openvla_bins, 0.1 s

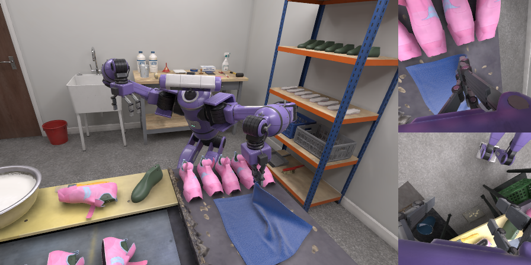R -410 -112 1176, -5 89 45, 89 24 -38, 128. L 239 187 880, 17 85 50, 95 -28 15, 0. Camera 663, 5 -89 -45

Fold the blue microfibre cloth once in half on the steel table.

128 128 128 128 128 128 255 114 131 125 130 129 123 0
